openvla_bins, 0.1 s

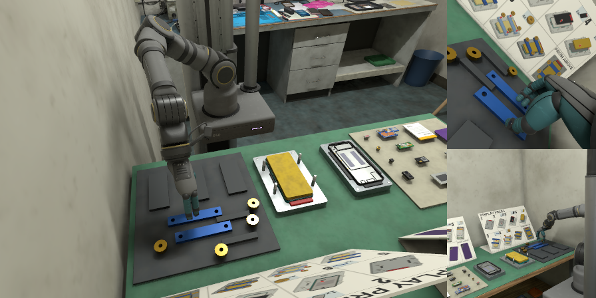R -71 126 589, 4 75 66, 21 64 -74, 33, tips 13 16 105, 17 62 105, 3 62 105. Base. Camera 1337, -4 -75 -66

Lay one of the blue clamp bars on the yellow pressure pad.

128 128 128 128 128 128 113 128 128 128 128 128 128 128 128 128 128 128 128
